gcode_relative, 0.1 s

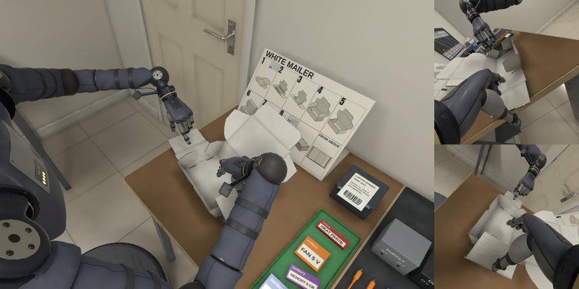R 519 -143 905, -2 1 -100, 3 100 1, 96, tips 15 -11 123, 21 103 125, 4 105 125, -13 106 122, -27 99 105. L 518 171 846, 0 -22 -97, -8 97 -22, 68, tips 15 11 123, 15 -100 125, 6 -44 74, -10 -40 67, -21 -39 60. Base. Camera 245 -478 1569, 37 55 -75, 84 -55 1

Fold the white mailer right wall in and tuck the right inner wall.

T1 G91 G1 X1.6 Y10.4 Z6.9 A0.2 B-1.6 C0.0 S84.9
T1 M100 (thumb) 0.1 3.3 0.2
T1 M100 (index) -0.1 -4.2 0.2
T1 M100 (middle) 0.0 -4.2 0.0
T1 M100 (ring) 0.0 -4.5 0.0
T1 M100 (little) -0.2 -2.6 1.5
T2 G91 G1 X0.0 Y0.0 Z0.0 A0.0 B0.0 C0.0 S48.5
T2 M100 (index) 0.0 2.0 0.1
